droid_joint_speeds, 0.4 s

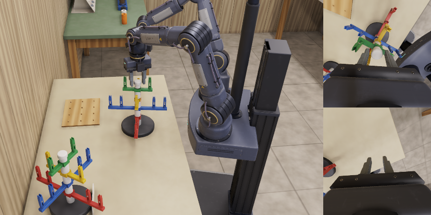R joints 8 23 0 99 -23 58 13, 455 -306 152, 0 0 -100, -16 -99 0, 33. L joints -29 23 1 95 -19 73 -21, 415 67 255, 0 0 -100, -85 -52 0, 46. Torso joints 506. Base. Camera 164 1361 1071, 9 -81 -59, -99 -13 3

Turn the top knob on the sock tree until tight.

[0.00, 0.00, 0.00, 0.00, 0.00, 0.00, 0.00, 0.70, -0.35, 0.02, -0.46, -0.01, 0.17, -0.03, 1.94, 0.58, 0.000, 0.000, 0.000, 0.000]
